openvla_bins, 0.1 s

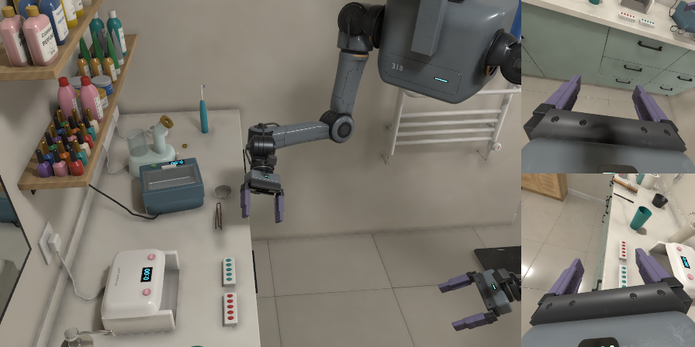R 6 116 1304, 1 92 -38, -88 -18 -44, 94. L 462 321 1140, -85 41 34, -2 -66 75, 94. Base. Camera 1920, -1 -80 -60

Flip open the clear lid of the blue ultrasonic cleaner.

124 126 130 127 135 133 228 128 128 128 128 128 128 255 128 128 128
